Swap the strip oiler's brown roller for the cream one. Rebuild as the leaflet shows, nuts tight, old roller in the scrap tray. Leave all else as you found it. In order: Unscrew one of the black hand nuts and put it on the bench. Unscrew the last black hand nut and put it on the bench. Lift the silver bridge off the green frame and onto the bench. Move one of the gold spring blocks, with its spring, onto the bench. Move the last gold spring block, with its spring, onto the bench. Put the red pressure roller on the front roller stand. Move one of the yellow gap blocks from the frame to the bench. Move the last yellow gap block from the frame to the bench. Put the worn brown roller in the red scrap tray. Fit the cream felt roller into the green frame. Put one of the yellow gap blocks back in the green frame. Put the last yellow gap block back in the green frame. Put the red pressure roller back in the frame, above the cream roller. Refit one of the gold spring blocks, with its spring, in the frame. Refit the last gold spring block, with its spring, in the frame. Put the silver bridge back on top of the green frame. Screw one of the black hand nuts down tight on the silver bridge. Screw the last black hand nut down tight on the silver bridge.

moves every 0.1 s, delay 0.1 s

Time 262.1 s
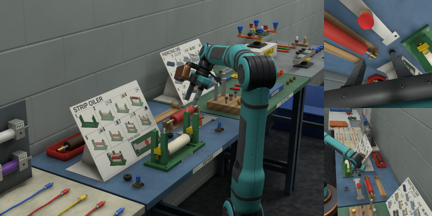C520 R532697808467592480553500415058

R485522547508469490500
R486520545508470492500
R489515535507477494500
R493511524506484496500
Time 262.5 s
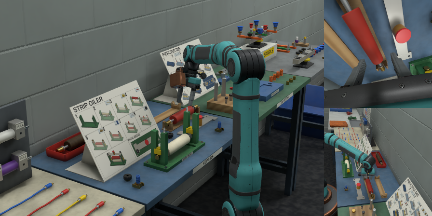C520 R526705824485597480580500440058

R497505512504492498500
hold
hold
R500499499500500500500
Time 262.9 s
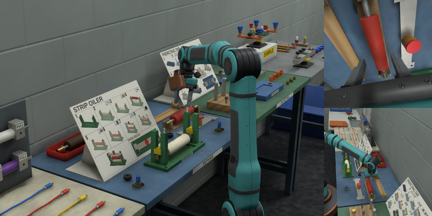C520 R525706828488598483584500446058

hold
R500500499
R501507499
R501516498
R501527498
